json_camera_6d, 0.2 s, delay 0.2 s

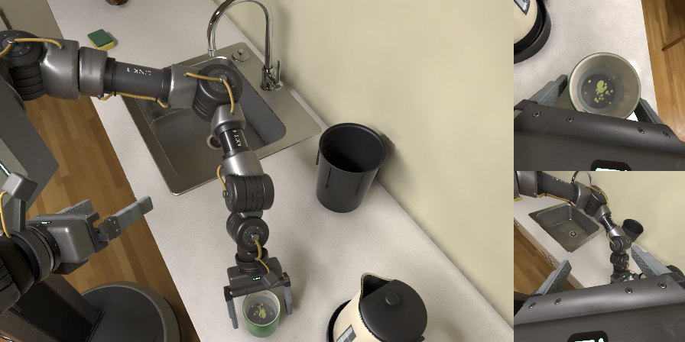R -212 53 592, 40 -32 86, 89 -7 -45, 110. L 11 315 880, 15 94 30, -97 20 -15, 110. Camera 1846, -1 -60 -80
{"right": {"position": [-0.212, 0.053, 0.592], "rotation": [-0.204, -0.945, -0.255, 0.892, -0.073, -0.447], "gripper": 0.110}, "left": {"position": [0.011, 0.315, 0.880], "rotation": [0.196, 0.269, -0.943, -0.969, 0.198, -0.145], "gripper": 0.110}}

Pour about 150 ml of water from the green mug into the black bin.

{"right": {"position": [-0.212, 0.053, 0.592], "rotation": [-0.205, -0.945, -0.255, 0.892, -0.073, -0.446], "gripper": 0.110}, "left": {"position": [0.011, 0.315, 0.880], "rotation": [0.196, 0.269, -0.943, -0.969, 0.198, -0.145], "gripper": 0.070}}
